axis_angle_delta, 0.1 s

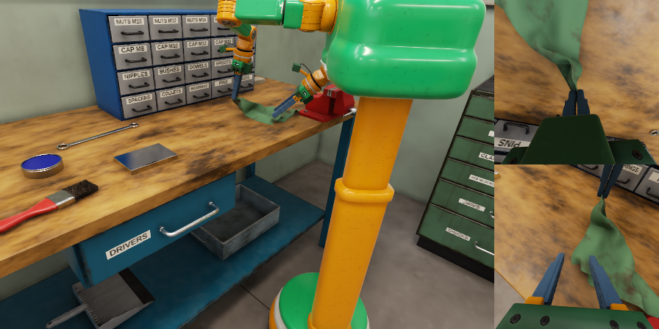R 245 228 929, 17 70 -70, 98 -22 2, 45. L 331 381 957, 6 17 -98, -92 38 1, 2. Camera -830 361 1293, 88 -3 -48, -1 -100 4

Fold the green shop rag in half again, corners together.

right position: 0.4 1.0 -1.2; rotation: 0.26 -0.46 -0.85 1.1
left position: 0.0 0.0 0.0; rotation: -0.68 0.01 -0.73 0.1; gripper: 0.2
